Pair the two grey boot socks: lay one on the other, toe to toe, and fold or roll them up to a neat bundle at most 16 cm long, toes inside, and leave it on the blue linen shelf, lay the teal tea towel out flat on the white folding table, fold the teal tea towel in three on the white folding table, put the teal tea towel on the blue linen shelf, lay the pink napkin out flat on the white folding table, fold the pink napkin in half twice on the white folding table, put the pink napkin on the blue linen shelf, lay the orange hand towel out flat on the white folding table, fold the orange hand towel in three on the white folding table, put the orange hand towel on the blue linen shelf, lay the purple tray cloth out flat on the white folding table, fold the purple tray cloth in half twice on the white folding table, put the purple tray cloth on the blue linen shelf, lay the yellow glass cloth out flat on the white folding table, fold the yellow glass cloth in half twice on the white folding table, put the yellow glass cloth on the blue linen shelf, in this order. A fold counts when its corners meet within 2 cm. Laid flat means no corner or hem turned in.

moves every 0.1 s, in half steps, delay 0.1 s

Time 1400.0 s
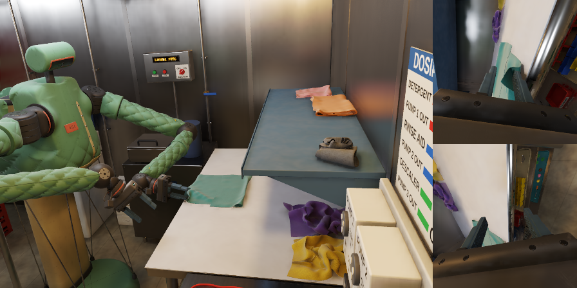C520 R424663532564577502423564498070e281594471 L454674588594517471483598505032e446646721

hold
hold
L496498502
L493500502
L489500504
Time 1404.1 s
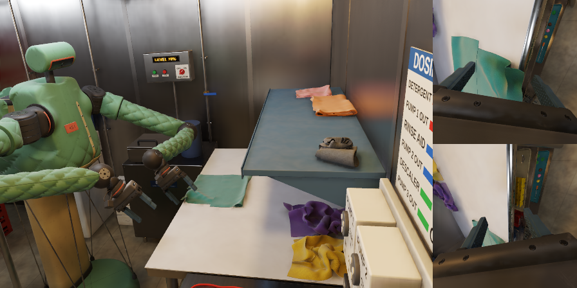C520 R424663532564577502423564498070e281594471 L454677589561577479427564525110e446647723

hold
L500500503
L500506503
L500514503500500503500e501502496
L499520502
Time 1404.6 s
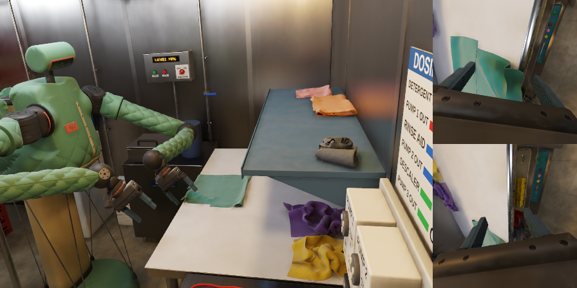C520 R424663532564577502423564498070e281594471 L454679589561577479427564525110e445647723

L502524501
L500526503502502501500
L500526503
L500524503500500503500
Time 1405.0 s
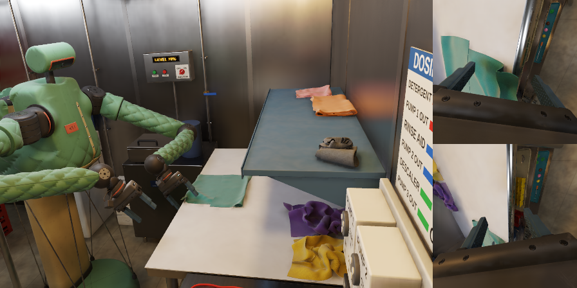C520 R424663532564577502423564498070e281595471 L454685589559578480426563526110e445648724

L500514503
L499508504
L497502503
hold
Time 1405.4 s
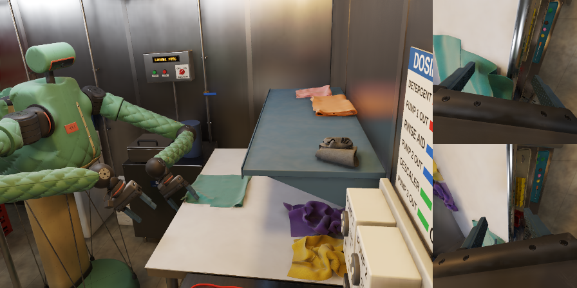C520 R424663532564577502423564498070e281595471 L454688589558579480426562526110e444650724

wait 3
L499498502
L499500502
hold
hold
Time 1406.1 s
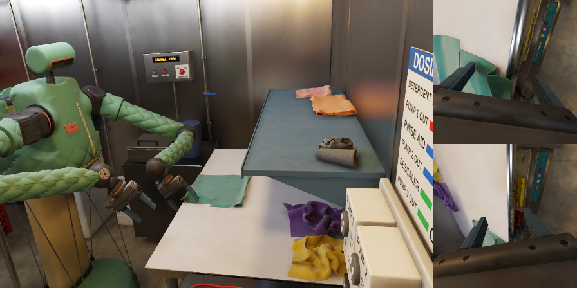C520 R424663532564577502423564498070e281595471 L454689589558579480426562526110e444651724

L497500503
hold
L500500503
L500498503
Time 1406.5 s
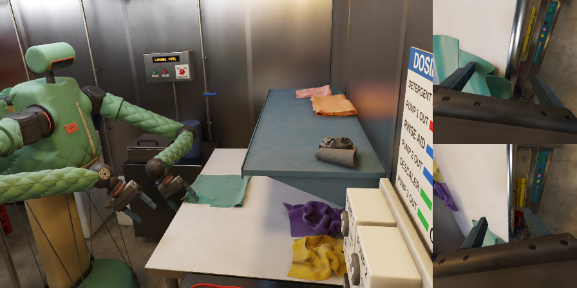C520 R424663532564577502423564498070e281595471 L454689589558579480426562526110e444651724

L497500503
L493500505
L490500505
L489498504
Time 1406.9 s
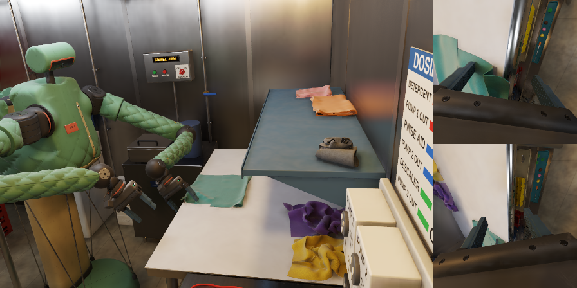C520 R424663532564577502423564498070e281595471 L454690589558579480426562526110e444651724

L489500504
L489500504
L488500505
L488500505
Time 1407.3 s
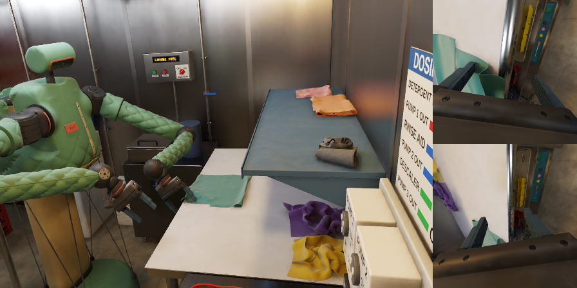C520 R424663532564577502423564498070e281595471 L451690589558579480426562526110e443652724

L490500505
L492498503
L493498505
L495500503
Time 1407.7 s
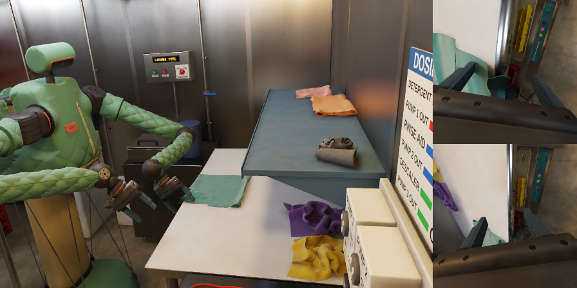C520 R424663532564577502423564498070e281595471 L450690590559578480426562525110e443653724

hold
hold
hold
L499492502
L497486503
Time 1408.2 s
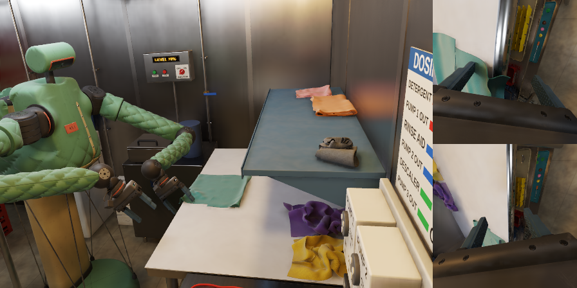C520 R424663532564577502423564498070e281595471 L449690590559578480426562525110e443653725

L496478505500500500500
L498470506500500497500
L498468506498500496500
L496470505498500496500
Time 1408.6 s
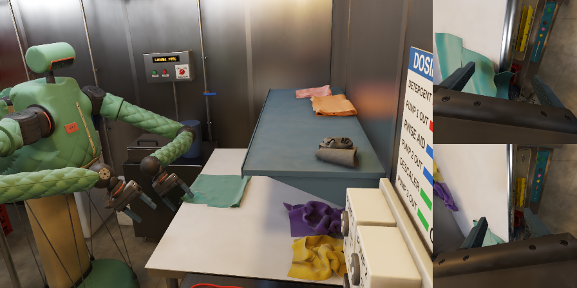C520 R424663532564577502423564498070e281595471 L449686590560578479427563526110e444651725

L493472505498500493500
L490476505497500492492
L485480505495498488500
L481478507495498485485
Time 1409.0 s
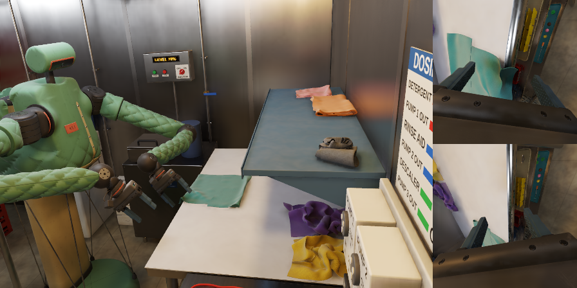C520 R424663532564577502423564498070e281595471 L448681591563574478430567524110e444650725

L478476507494500482500
L478476507493500481492
L476480506493498481500
L476486506494498479493
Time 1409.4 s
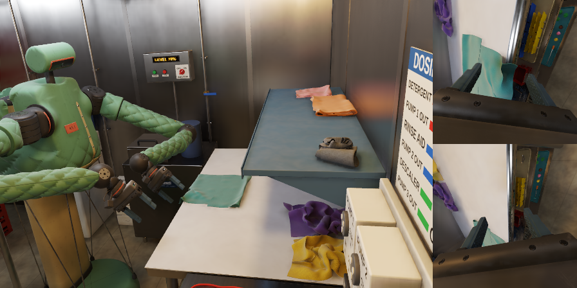C520 R424663532564577502423564498070e281595471 L443676592573564475440577520087e444650725

L481490507493498478500e502498488
L485492505491498479494
L488498505493498481500
L489504504494500479494
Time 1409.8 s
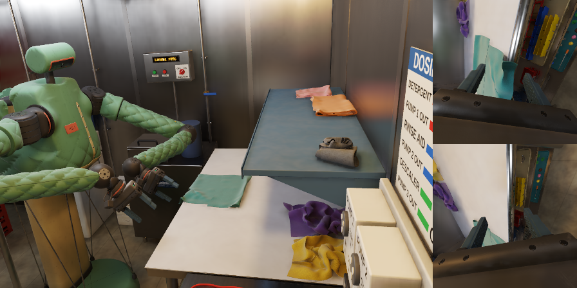C520 R424663532564577502423564498070e281595471 L439675593582550473452586515074e445650723

L490508505494500479500
L490510505493498478493
L490512505493498478500
L493514505493500478496
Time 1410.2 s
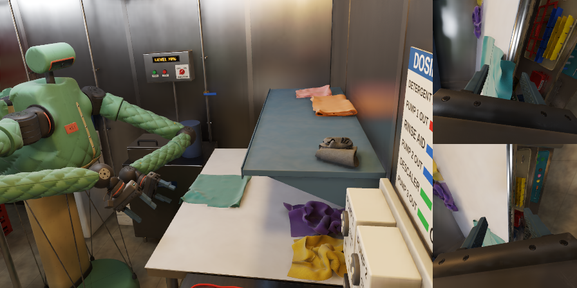C520 R424663532564577502423564498070e281595471 L437677593589535472467594510061e444652722

L496514505494500479500
L496514505496498483500e498504487
L497508503496498489500
L497504503497500492500
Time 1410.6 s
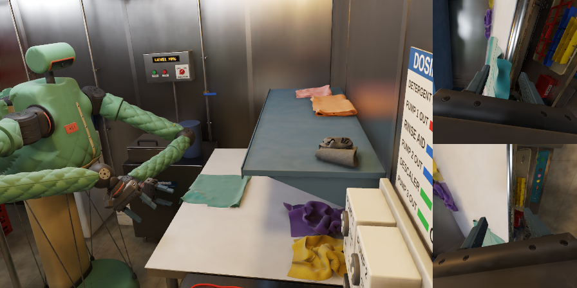C520 R424663532564577502423564498070e281595471 L437681594593521471480598506057e443653721

hold
L499498504500500497503
hold
L499498502500500500495
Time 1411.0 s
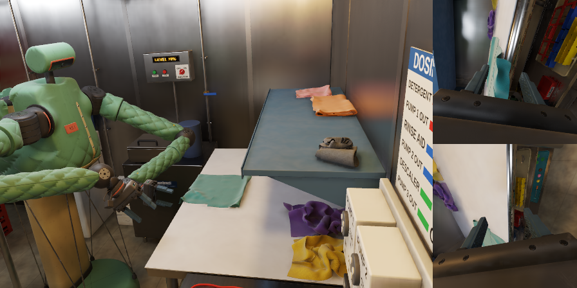C520 R424663532564577502423564498070e281595471 L437681594594518471483598505060e443653720

hold
hold
hold
L504496501
L510496501
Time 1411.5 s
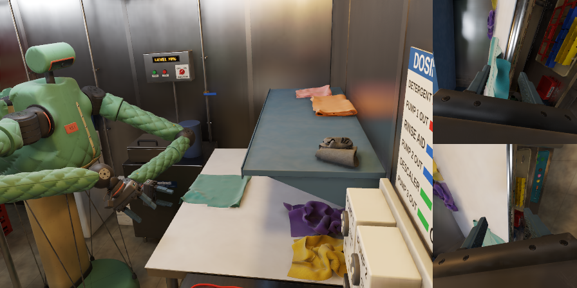C520 R424663532564577502423564498070e281595471 L437681594594518471483598505055e443653720

L515498497
L521500494500500500503
L523498491
L525496490498500499500
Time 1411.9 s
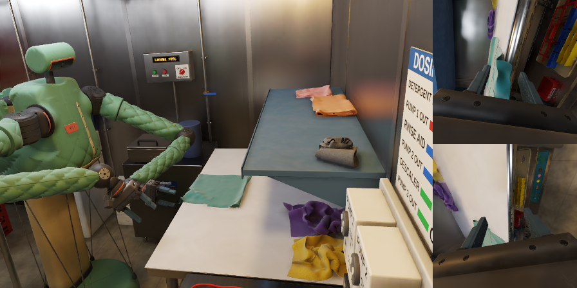C520 R424663532564577502423564498070e281595471 L440682593594518471483598505055e443653721

L523496491e504490493
L522494495
L520494498
L516496500500500500495
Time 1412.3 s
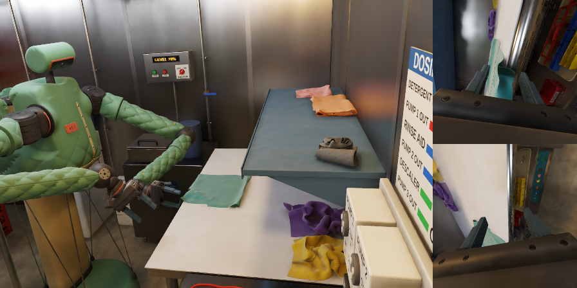C520 R424663532564577502423564498070e281595471 L446681590594517471483598505058e444651720

L507494501
L499492504500500500488
L497488503
L499486502500500500494
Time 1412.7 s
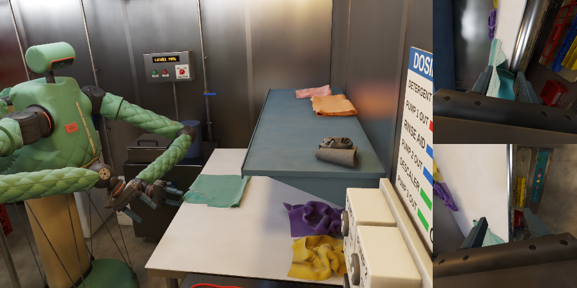C520 R424663532564577502423564498070e281595471 L448681590594518471483598505046e444650721

L499486502
L500486503500500500495
L500486503
L499488502500500500494
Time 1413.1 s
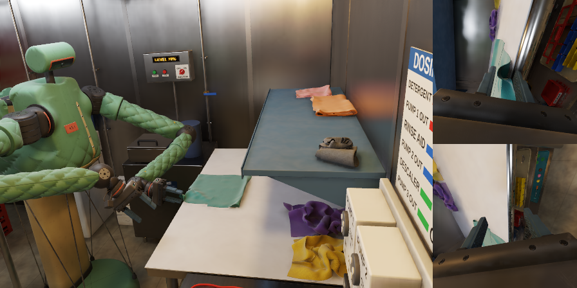C520 R424663532564577502423564498070e281595471 L448678590594518471483598505035e444649721

L497490503
L497490503500500500496
hold
L499494502
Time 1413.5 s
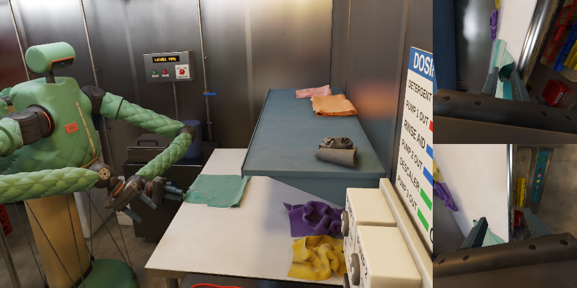C520 R424663532564577502423564498070e281595471 L448677591594518471483598505025e445649721

hold
hold
hold
R499496507500498500500 L497496503498500499504
R501496511500496497500
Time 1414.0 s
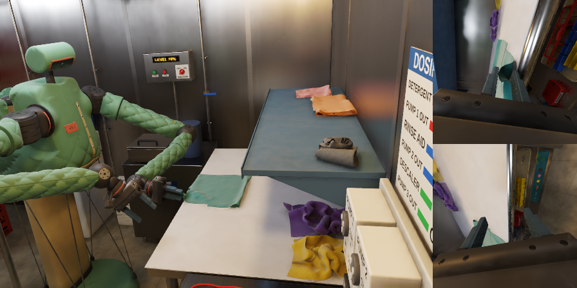C520 R424663532564577502423564498070e281595471 L448676590594518471483598505025e445649721

R501498517500490497500
R500502521500486497500 L499496502500500500497
R502502525501482496500
R502502531500478494500
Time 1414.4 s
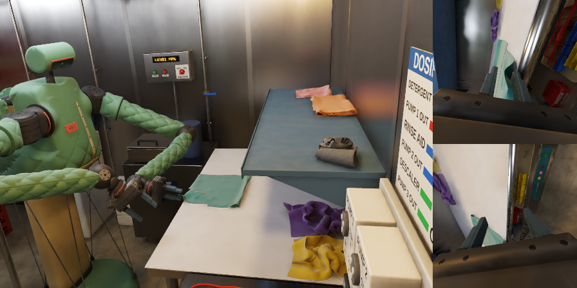C520 R424663536565576507425565491070e281595471 L448676590594517471483598505026e445649721

R504502535501476493500
R505502541502474494500
R505504541502472494500
R505504541501470493500
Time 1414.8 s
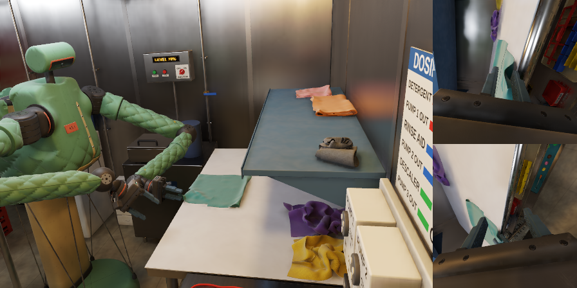C520 R425664543566573520430569479070e282596471 L448676590594517471483598505026e445649721

R505506544504470493500
R502506547504470493500
R502506544502470494500
R502504544502472494500e538496501
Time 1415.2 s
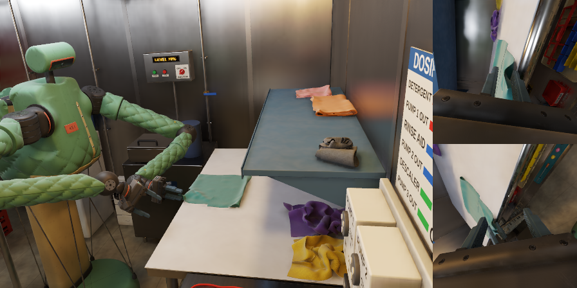C520 R427666552563569536441573465070e286596471 L448676590594517471483598505026e445649721

R503502539504474495500 Le502496494
R504500535504476495500
R502500531503480497500
R499502526501484498500
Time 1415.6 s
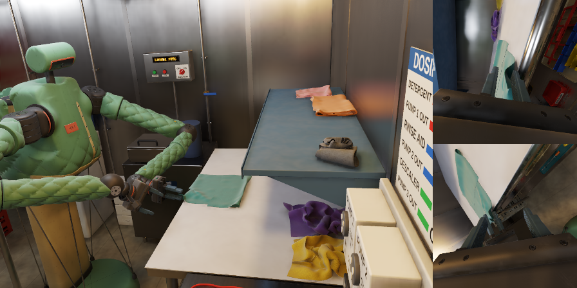C520 R428667560557565549451576457070e291595471 L448676590594517471483598505026e445648721

R500498518501488498500
R500498513501492498500
hold
hold
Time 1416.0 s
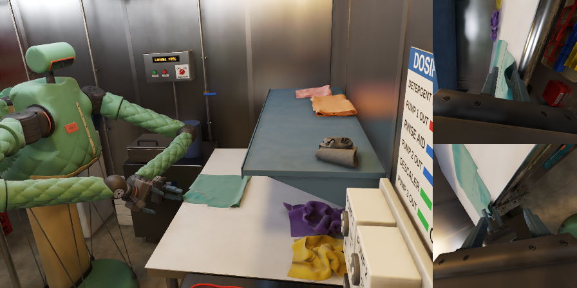C520 R428668563554564554455577454070e294596471 L448676590594517471483598505026e445648721

hold
L499498504500502500500
L499498504500506500504
L500498503500512500500
L500496503500516500500
